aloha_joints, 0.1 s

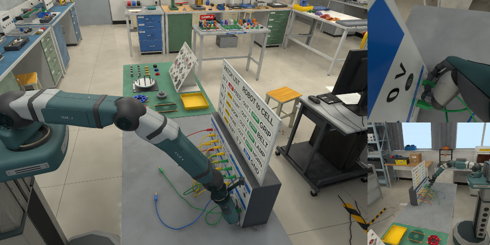R joints 25 82 58 15 98, 722 -268 63, 62 37 -69, -19 -78 -60, 1, tips 16 35 106, 19 58 109, 7 45 63. Torso joints 822. Base. Camera 333 -722 889, 27 77 -58, 95 -32 1
[0.428, 1.432, 1.011, 0.266, 1.716, 0.01, 0.016, 0.035, 0.106, 0.019, 0.058, 0.109, 0.007, 0.045, 0.063, 0.822, 0.000, 0.000, 0.000]

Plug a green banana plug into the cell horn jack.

[0.428, 1.430, 1.012, 0.268, 1.715, 0.00, 0.017, 0.036, 0.105, 0.019, 0.056, 0.107, 0.007, 0.045, 0.063, 0.822, 0.000, 0.000, 0.000]
